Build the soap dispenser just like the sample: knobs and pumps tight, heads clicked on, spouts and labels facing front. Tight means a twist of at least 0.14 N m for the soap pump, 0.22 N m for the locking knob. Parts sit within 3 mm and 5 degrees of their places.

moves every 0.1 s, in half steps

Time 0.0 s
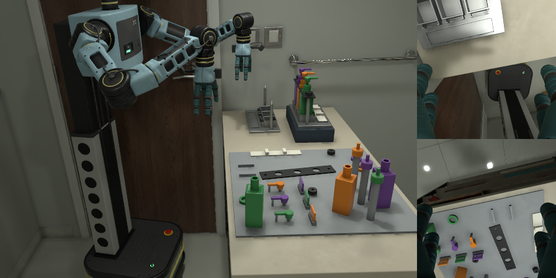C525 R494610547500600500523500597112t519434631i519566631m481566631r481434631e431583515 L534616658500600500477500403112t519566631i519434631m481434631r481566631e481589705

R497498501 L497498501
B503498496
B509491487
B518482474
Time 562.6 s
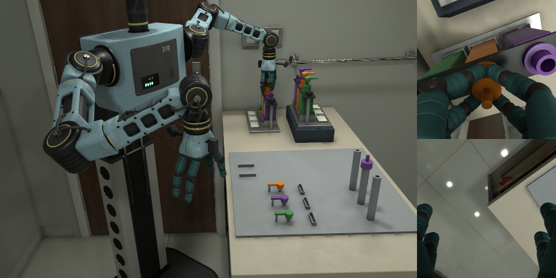C525 R490620442500600500562500578112t519434631i519566631m481566631r481434631e420593440 L565638676500600500455500411000t519507630i519492631m481487630r481513631e495554663

L497498501500628500500
L497498501498628499500
L497500501498628499500
L496500500500628500500
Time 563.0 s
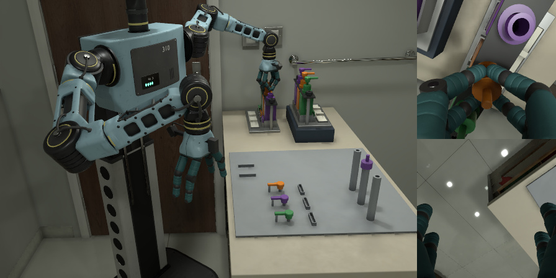C525 R490620442500600500562500578112t519434631i519566631m481566631r481434631e420593440 L565638676500600499406500466000t519507630i519492631m481487630r481513631e494556663

L496500500500628500500
L496500500500628500500
L498500499500628500500
L498500499500628500500
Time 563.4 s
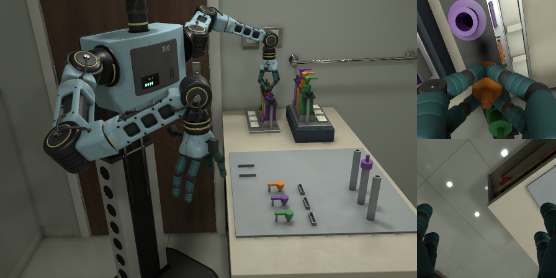C525 R490620442500600500562500578112t519434631i519566631m481566631r481434631e420593440 L565638675500600499405500530000t519507630i519492631m481487630r481513631e493558663

L498500499500628500500
L498500499500628500500
L498500499500628500500
L497500501500628500500
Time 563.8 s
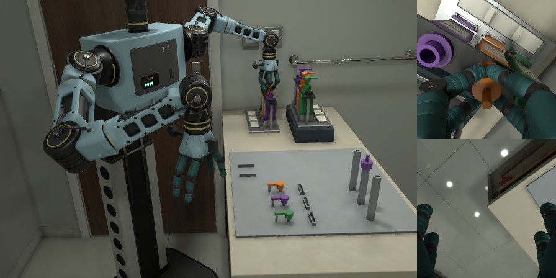C525 R490620442500600500562500578112t519434631i519566631m481566631r481434631e420593440 L565639675499600500459500591000t519507630i519492631m481487630r481513631e493559664

L497500501500630500500
L497498501500628500500
L497498501500628500500
L497500501500628500500
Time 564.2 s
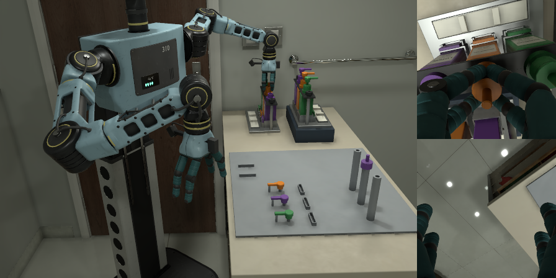C525 R490620442500600500562500578112t519434631i519566631m481566631r481434631e420593440 L564639675499600500532500595000t519507630i519492631m481487630r481513631e493560664

L498500499500628500500
L498500499500620500500
L498500499500600500500
L498500499500572500500
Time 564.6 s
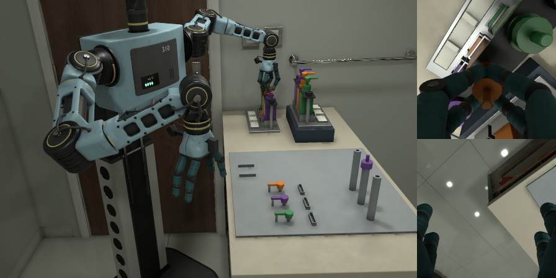C525 R490620442500600500562500578112t519434631i519566631m481566631r481434631e420593440 L564639675499600500580501559000t519507630i519492631m481487630r481513631e493561664

L498500499501540498500
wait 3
Lm500514494
Lt499495497i500511494m500511495r500489495
Lt499504499i500500498m500502498r500497498
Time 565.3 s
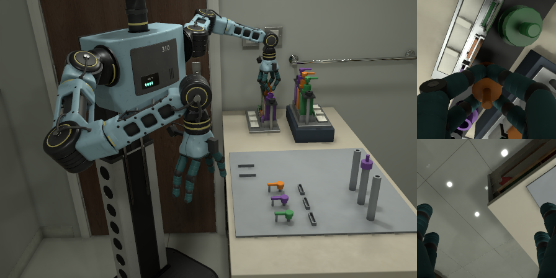C525 R490620442500600500562500578112t519434631i519566631m481566631r481434631e420593440 L564639675500600501590500545000t519507630i519492631m481487630r481513631e493561664

Lt499511501i500490500m500495500r500504500
Lt499512502i500488501m500493501r500505501
Lt500511502i500488501m500493501r500505501
Lt500505501i500491501
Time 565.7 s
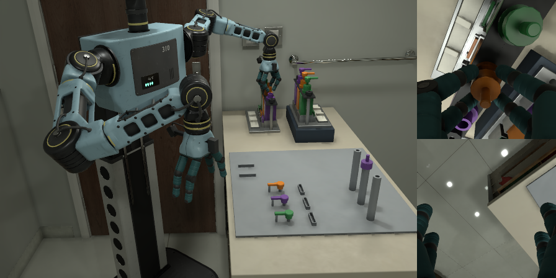C525 R490620442500600500562500578112t519434631i519566631m481566631r481434631e420593440 L565639675500600501590500545020t518519631i519482631m481482631r481518631e493561664

Lt500501499i500497500m500498500r500502500
Lt500499499i500501500m500501500
L496496500500488500500t500499500m500501500
L496496499500472500500
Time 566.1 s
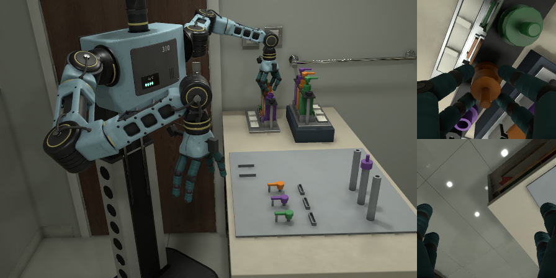C525 R490620442500600500562500578112t519434631i519566631m481566631r481434631e420593440 L565639675500600501589500545024t518519631i519479631m481480631r481519631e493561664

L496498499500448500500
L498498499500428500500
L498498499500410500500
L496498499500400500500
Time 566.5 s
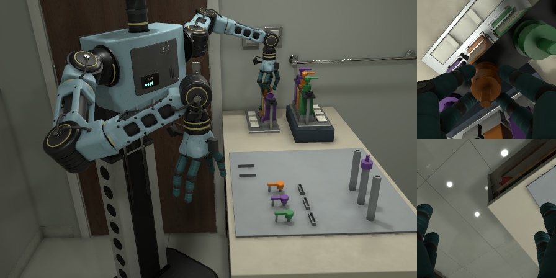C525 R490620442500600500562500578112t519434631i519566631m481566631r481434631e420593440 L565639675499600501566500575022t518519631i519481631m481481631r481519631e493560664

L496498499500388500500
L498498499500376500500
L498498499500366500500
L498498499500362500500e503496499
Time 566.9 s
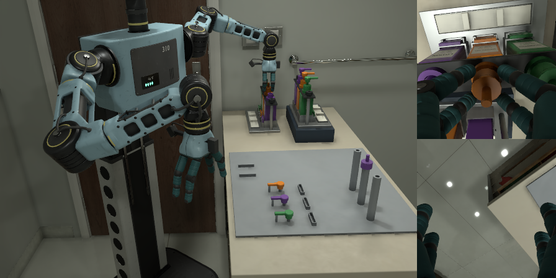C525 R490620442500600500562500578112t519434631i519566631m481566631r481434631e420593440 L565639675499600500513500599022t518519631i519481631m481481631r481519631e494558663

L497498501500360500500
L496498500500360500500
L496500500501360498500
L496500499501360498500
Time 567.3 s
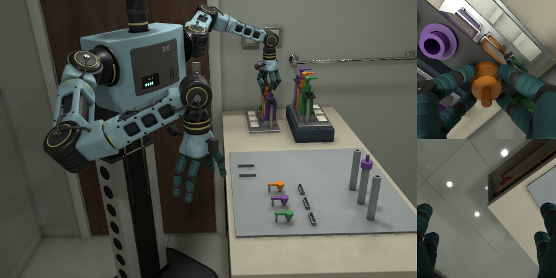C525 R490620442500600500562500578112t519434631i519566631m481566631r481434631e420593440 L565639675499600500436500577022t518519631i519481631m481481631r481519631e494557663

L498498499501360498500
L498498499498360499500
L497498501498360499500
L497498501500360500500
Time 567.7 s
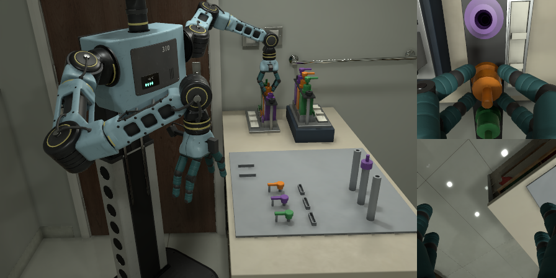C525 R490620442500600500562500578112t519434631i519566631m481566631r481434631e420593440 L565639675500600499400500496022t518519631i519481631m481481631r481519631e495554663

L497498501500360500500
L497498501500360500500e503488497
L496498500501360498500e503490497
L496498500500360500500
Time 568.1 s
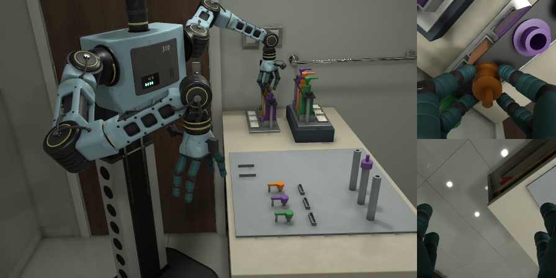C525 R491620442500600500562500578112t519434631i519566631m481566631r481434631e420593440 L565639676500600499428500431022t518519631i519481631m481481631r481519631e496552662

L496498500500360500500
L496498499500360500500
L496498499500360500500
L499498497501360498500
